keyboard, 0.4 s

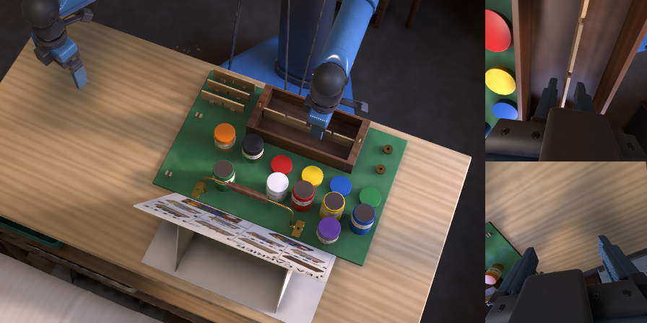R -411 1381 896, 0 100 0, -76 0 65, 94. L 188 1559 837, 0 100 0, 39 0 92, 28. Base. Camera 1614, 0 90 43, 100 0 0

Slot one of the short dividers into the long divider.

L> a53 r41 w19
